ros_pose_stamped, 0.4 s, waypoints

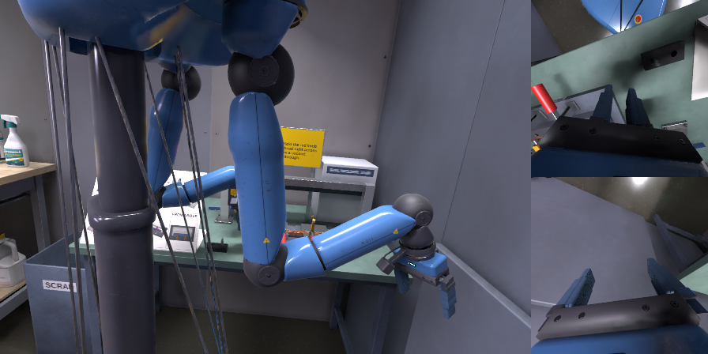R 442 -413 134, 31 -17 -94, 12 98 -14, 94. L 302 166 89, 4 1 -100, -41 91 -1, 26. Base. Camera -191 -634 528, 56 79 -25, 82 -56 8
right_pose: {position: {x: 0.4416, y: -0.4133, z: 0.1340}, orientation: {x: 0.048, y: 0.983, z: -0.078, w: 0.162}}
right_gripper: {position: 0.0940}
left_pose: {position: {x: 0.3017, y: 0.1658, z: 0.0890}, orientation: {x: -0.212, y: 0.977, z: -0.001, w: 0.022}}
left_gripper: {position: 0.0261}
base: {forward: 0.0000, left: 0.0000, turn_left: 0.000}

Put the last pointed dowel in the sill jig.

right_pose: {position: {x: 0.4418, y: -0.4131, z: 0.1341}, orientation: {x: 0.048, y: 0.983, z: -0.078, w: 0.162}}
left_pose: {position: {x: 0.2337, y: 0.1936, z: 0.0908}, orientation: {x: -0.422, y: 0.907, z: 0.000, w: 0.003}}
base: {forward: 0.0001, left: 0.0001, turn_left: 0.000}
